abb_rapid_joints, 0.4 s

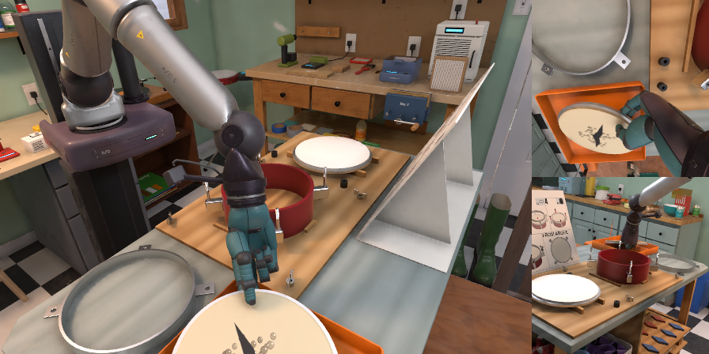R joints 5 51 14 79 -47 37 -108, 700 -55 72, 73 -51 -45, -37 25 -89, 4, tips 12 41 120, 18 61 124, 4 60 124, -10 43 56, -22 42 51. Torso joints 754. Base. Camera 977 -258 469, -64 58 -50, 69 72 -5
MoveAbsJ [5.0,51.3,13.6,79.4,-46.7,37.1,-108.5], vmax, fine, tool0;
g_MoveTo 4.3;
Set_thumb [11.7,41.3,120.1];
Set_index [18.5,60.8,124.1];
Set_middle [4.2,60.4,123.9];
Set_ring [-10.0,43.3,55.6];
Set_little [-21.8,41.7,50.6];
Set_torso [754.1];
Set_base [0.0,0.0,0.0];

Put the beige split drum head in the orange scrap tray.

MoveAbsJ [15.6,60.4,27.5,61.2,-31.4,59.6,-131.7], vmax, fine, tool0;
g_MoveTo 47.7;
Set_thumb [14.7,16.5,123.9];
Set_index [22.3,87.8,124.0];
Set_middle [5.7,76.6,125.1];
Set_ring [-9.9,40.7,63.5];
Set_little [-21.5,39.6,56.6];
Set_base [-0.2,0.2,0.0];
